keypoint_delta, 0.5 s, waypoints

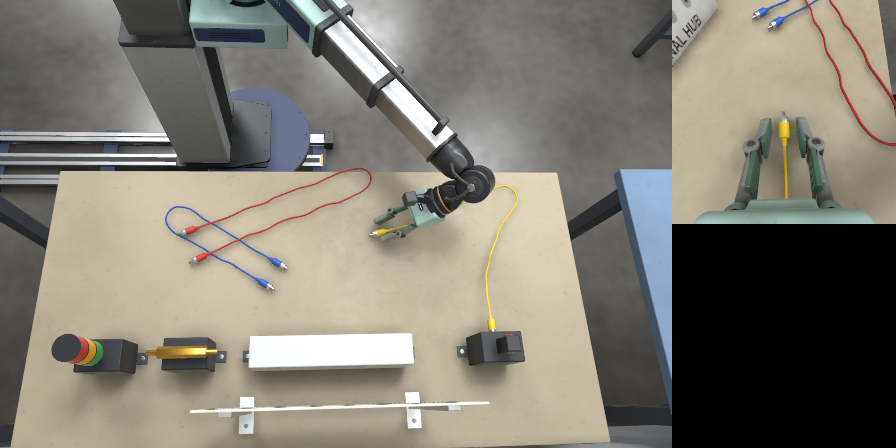R 176 1044 372, -72 66 -21, -28 0 96, 32. Camera 1073, 6 94 34, 100 -6 0

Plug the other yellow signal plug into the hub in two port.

R499509500501500500501500500
